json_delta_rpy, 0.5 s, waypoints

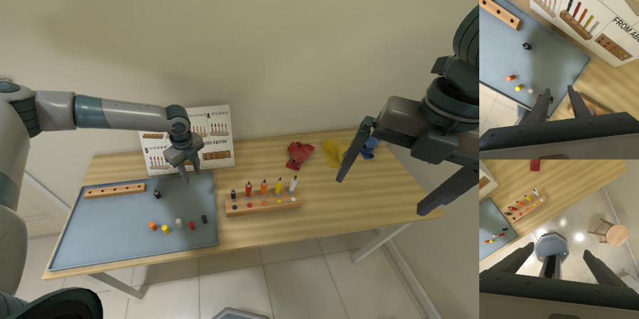R 394 -200 488, -1 0 -100, -34 -94 0, 128. L 574 284 182, 0 0 -100, 87 -50 0, 44. Base. Camera 134 15 814, 65 13 -75, 19 -98 0

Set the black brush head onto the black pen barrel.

{"right": {"position": {"x": -0.1, "y": 0.4, "z": -0.1}, "rotation": {"roll": -0.1, "pitch": 0.0, "yaw": 0.0}}, "left": {"position": {"x": -16.5, "y": 147.1, "z": -68.0}, "rotation": {"roll": 0.3, "pitch": 0.1, "yaw": 49.8}}, "base": {"forward": 0.0, "left": -0.1, "turn_left": 0.0}}
